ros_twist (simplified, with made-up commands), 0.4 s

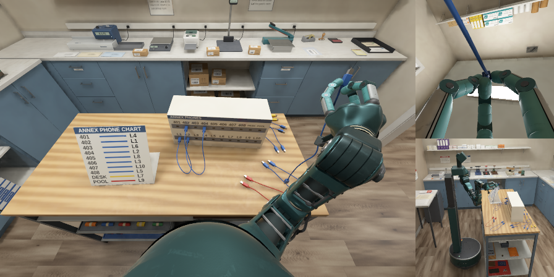R 458 -341 534, 93 -28 23, 6 75 66, 9, tips 0 -9 153, 16 9 154, 10 -6 134. Base. Head 0 50. Camera 107 -1 749, 64 0 -77, 0 -100 0

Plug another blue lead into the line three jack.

twist: {linear: {x: 0.138, y: 0.098, z: 0.004}, angular: {x: 0.01, y: 0.06, z: 0.16}}
gripper: {position: 0.000}
thumb: {thumb_x: 0.000, thumb_y: 0.000, thumb_z: 0.000}
index: {index_x: 0.000, index_y: 0.000, index_z: 0.000}
middle: {middle_x: 0.000, middle_y: 0.000, middle_z: 0.000}
cmd_vel: {linear: {x: 0.000, y: 0.000}, angular: {z: 0.000}}
head: {pan: 0.00, tilt: 0.00}
